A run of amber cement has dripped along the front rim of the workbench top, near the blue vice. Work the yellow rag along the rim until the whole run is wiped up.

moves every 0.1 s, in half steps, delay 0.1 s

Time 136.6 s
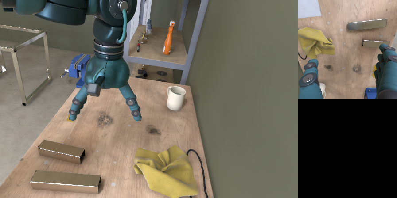C534 R485578343500600500400500507126t500424645i535574647m512574647r488574647l465574647

hold
R506504500500506500500t500503500i500496500m500496500r500496500l500496500
R512512501500512500500t500507500i500493500m500493500r500493500l500493500
R522520501500522500500t500510500i500490500m500490500r500490500l500490500
R530526501500530500500t500510499i500490499m500490499r500490499l500490499
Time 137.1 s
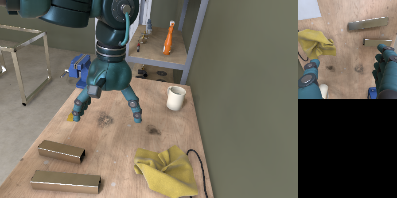C534 R487580343500600500401500516117t500431645i535566647m512566647r488566647l465566647

R534530502500534500500t500509499i500490499m500490499r500490499l500490499
R534532502500534500500t500508500i500490500m500490500r500490500l500490500
R534530502500534500500t500507499i500490500m500490500r500490500l500490500
R536530502500536500500t500507499i500494500m500494500r500494500l500494500
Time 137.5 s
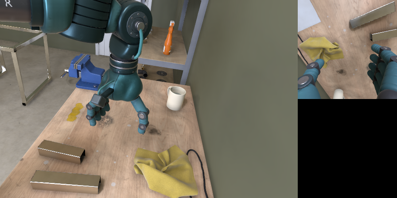C534 R495586343500600500409500540096t500439645i535554647m512554647r488554647l465554647

R536530502500536500500t500507499i500495500m500495500r500495500l500495500
R534530504500534498500t500508500i500497500m500497500r500497500l500497500
R534530504500534498500t500502500i500497500m500497500r500497500l500497500
R534530502500534500500t500514501i500492500m500492500r500492500l500492500
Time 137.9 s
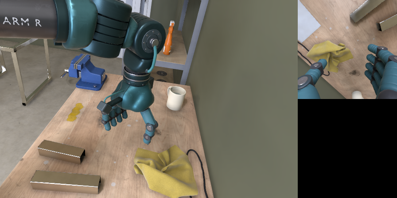C534 R502593344500600500422500563085t500446645i535549646m512549646r488549646l465549646

R534532502500536500500t500501500i500499500m500499500r500499500l500499500
R534532502500536500500t500503499
R534532502500536500500t500500499
R534530502500534498500
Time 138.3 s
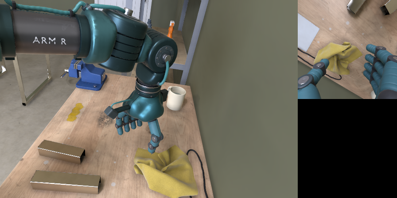C534 R509599344500600500442500581079t500449644i535547646m512547646r488547646l465547646

R530526501500530498500
R524520501500524500500
R516514501500514500500
R506506500500506500500
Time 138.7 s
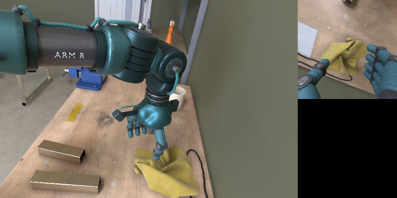C534 R515604345500600500457500590079t500450644i535547646m512547646r488547646l465547646

hold
hold
R506506502500504500500
R512514505502510500500
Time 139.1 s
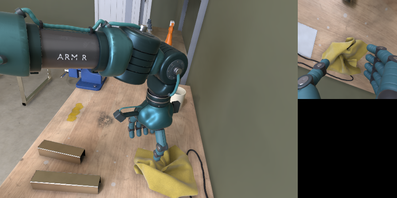C534 R515604345500600500459500591079t500450644i535548646m512548646r488548646l465548646

R522526507502518500500
R532532510500526500500
R537540514500530500500
R539544514500534500500
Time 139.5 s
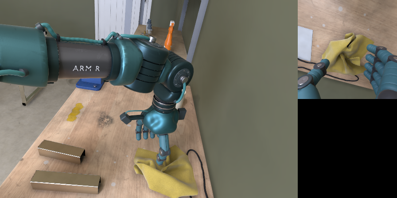C534 R521611347500600500475500597079t500450644i535548646m512548646r488548646l465548646

R537548514500534498500
R533552512500534498500
R528556509500530500500
R524560507500522500500
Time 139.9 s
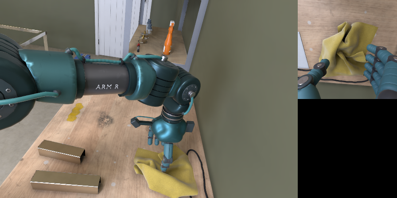C534 R528622349500600500499500600079t500450644i535548646m512548646r488548646l465548646

R516560505502512500500
R510554502
R504540500
R502526502500500498500
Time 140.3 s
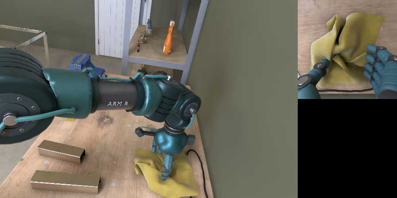C534 R531633350499600501505499600079t500450644i535548646m512548646r488548646l465548646

R500510502
hold
Rt500499500
hold
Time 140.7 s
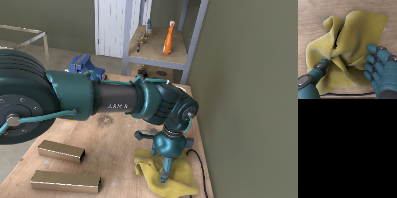C534 R531635350500600501505499600079t500450644i535548646m512548646r488548646l465548646

Rt500502500i500498500m500498500r500498500l500498500
Rt500505500i500495500m500495500r500495500l500495500
R500502498
R500504500i500495500m500495500r500495500l500495500
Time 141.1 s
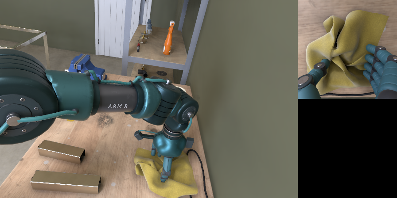C534 R531635350500600501505499600073t500453644i535544646m512544646r488544646l465544646

Rt500503500i500495500m500495500r500495500l500495500
R500502500i500495500m500495500r500495500l500495500
R500502500t500505500i500495500m500495500r500495500l500495500
R500504500i500495500m500495500r500495500l500495500
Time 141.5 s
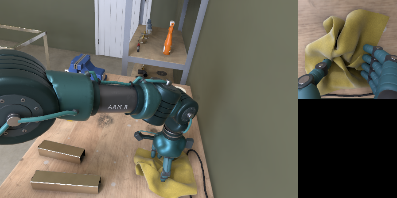C534 R531635350500600501505499600066t500455644i535539646m512539646r488539646l465539646

Rt500505500i500495500m500495500r500495500l500495500
Rt500505500i500495500m500495500r500495500l500495500
Rt500505500i500495500m500495500r500495500l500495500
Rt500505500i500495500m500495500r500495500l500495500
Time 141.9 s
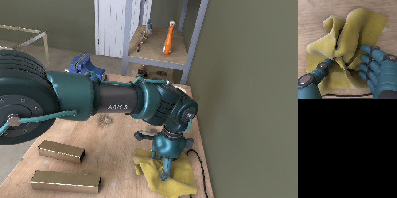C534 R531635350500600501505499600057t500459644i535533647m512534646r488534646l465533647

Rt500505500i500495500m500495500r500495500l500495500
Rt500505500i500495500m500495500r500495500l500495500
Rt500505500i500495500m500495500r500495500l500495500
Rt500505500i500495500m500495500r500495500l500495500
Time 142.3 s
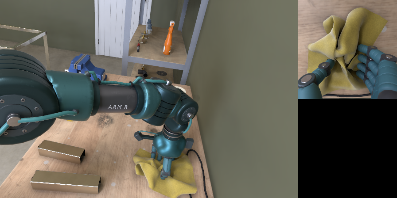C534 R531635350500600501505499600048t500463644i535528647m512529646r488529646l465528647

R500502500t500505500i500495500m500495500r500495500l500495500
Rt500505500i500495500m500495500r500495500l500495500
Rt500505500i500495500m500495500r500495500l500495500
Rt500505500i500495500m500495500r500495500l500495500
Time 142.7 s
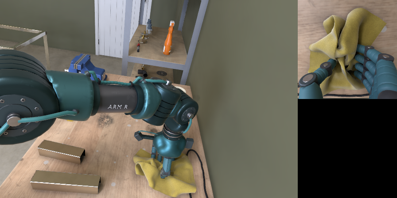C534 R531635350500600501505499600039t500467644i535522647m512523646r488524646l465522647

Rt500505500i500495500m500495500r500495500l500495500
Rt500505500i500495500m500495500r500495500l500495500
Rt500505500i500495500m500495500r500495500l500495500
Rt500505500i500495500m500495500r500495500l500495500
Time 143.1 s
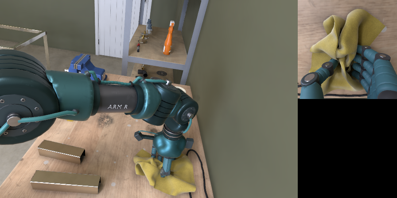C534 R531635350500600501505499600029t500470644i535517647m512518646r488518647l465516647

Rt500505500i500495500m500495500r500495500l500495500
Rt500505500i500495500m500495500r500495500l500495500
Rt500505500i500495500m500495500r500495500l500495500
Rt500505500i500495500m500495500r500495500l500495500
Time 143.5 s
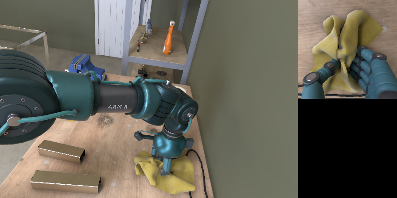C534 R531635350500600500505499600019t500475644i535511647m512512647r488513647l465510647

Rt500505500i500495500m500495500r500495500l500495500
Rt500505500i500495500m500495500r500495500l500495500
Rt500505500i500495500m500495500r500495500l500495500
Rt500505500i500494500m500495500r500495500l500495500
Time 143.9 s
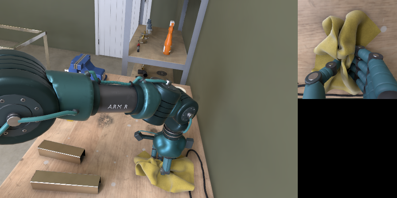C534 R531635350500600501505499600010t500479644i535506647m512507647r488507647l465505647

Rt500505500i500494500m500495500r500495500l500495500
Rt500505500m500495500r500494500
Rt500505500
R500502500t500505500
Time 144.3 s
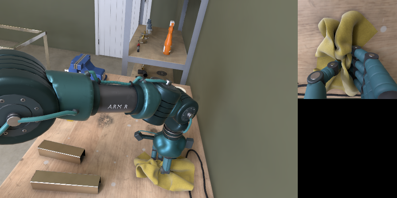C534 R531635350500600501505499600002t500482645i535500647m512503647r488502647l465500647

Rt500502499r500498499
Rt500506498i500498499m500496498r500496498l500498499
Rt500511496i500496498m500494497r500495497l500496498
Rt500513495m500493497r500494498l500495498
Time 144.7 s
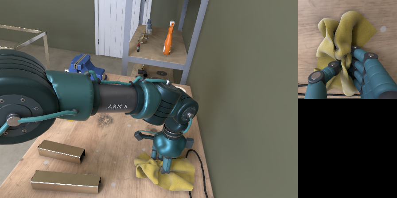C534 R531635350500600501505499600000t500483645i535498646m512502647r488501647l465499646

Ri500497498l500497498
hold
hold
R500498500r500495497
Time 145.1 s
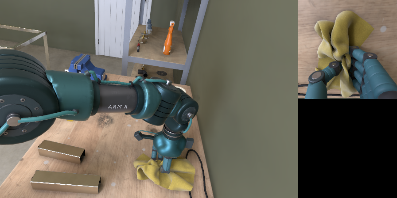C534 R531635350500600501505499600000t500484644i535496644m512502647r488501647l465495644

R498490502
R494478506
R488458509
R483438515
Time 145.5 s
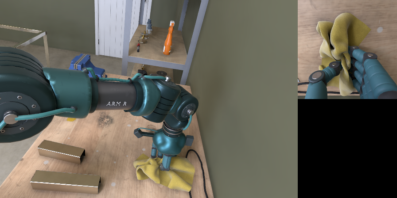C534 R529630351500600501505499600000t500485644i535496644m512503648r488501647l465496644

R479418521502500500500
R473406525504500500500
R460406532506500500500
R450418544508500500500
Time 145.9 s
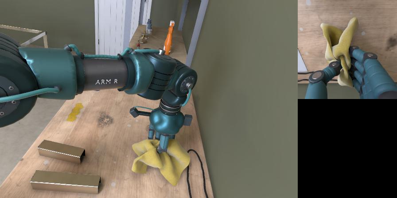C534 R523612357501600503505497600000t500485644i535496644m512503648r488501647l465495644

R437436555510500500500
R427456564510500500500
R419480568510500500500
R416492572510500500500
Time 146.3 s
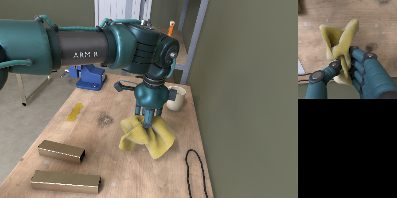C534 R508602370501599510505490599000t500485644i535496644m512503648r488501647l465495644

R416500570510500500500
R414500572510500500500
R416500570510500500500
R416498572510500500500
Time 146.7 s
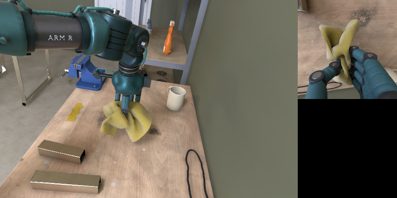C534 R490601386501599517505483598000t500485644i535496644m512503648r488501647l465496644

R416500570510500500500
R414500574510500500500
R416500572510500500500
R414502572512498501500
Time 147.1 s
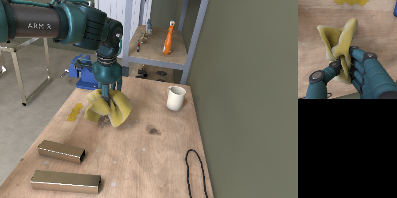C534 R472601401501597524505476597000t500485644i535496644m512503648r488501647l465496644

R416500570512498501500
R416500572510500500500
R414506572510500500500
R418518570510500500500
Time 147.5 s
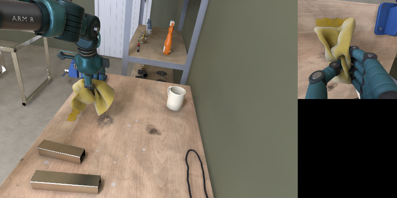C534 R454602417501595531505469595000t500485644i535496644m512503648r488501647l465496644

R431542561
R441568551504500500500
R462588532
R479598515
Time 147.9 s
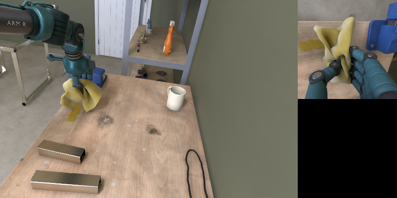C534 R442615427501594534505466594000t500486644i535496644m512503648r488501647l465496644

R494592506
R496576502
R498556500
R500534500
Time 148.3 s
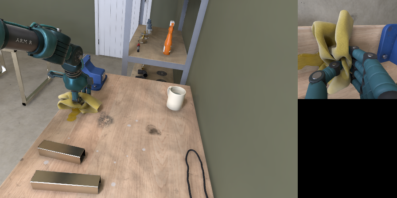C534 R441632428501594534505466594000t500486644i535496644m512503648r488501647l465496644

R500516500
hold
hold
hold
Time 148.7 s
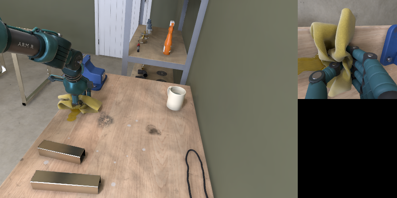C534 R441633428501594534505466594000t500486644i535496644m512503648r488501647l465496644

hold
hold
R500504500500500498500
hold
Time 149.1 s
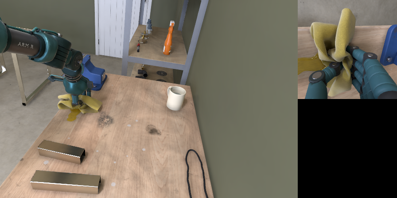C534 R441633428502594534504466594000t500486644i535496644m512503648r488501647l465496644

hold
hold
hold
hold
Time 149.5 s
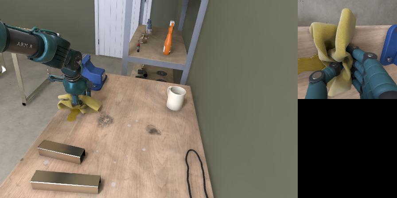C534 R440633428502594534504466594000t500486644i535496644m512503648r488501647l465496644

hold
hold
hold
hold
